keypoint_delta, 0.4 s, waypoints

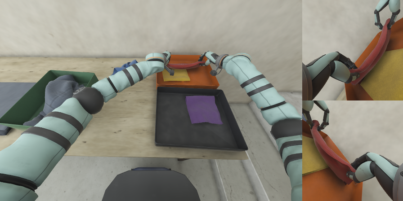R 293 367 520, -17 87 47, -29 -50 82, 2, tips 14 34 103, 18 48 104, 3 48 104. L 93 368 522, 19 87 45, -34 49 -80, 6, tips 13 -29 104, 18 -48 105, 3 -48 104. Base. Head 0 40. Camera 1238, 0 83 56, 100 0 0

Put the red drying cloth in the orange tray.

R499515480500500500502505493t500506498i500495498m500498499 L502515481500499501496506491t500491497i499507497m500502499 B500500500
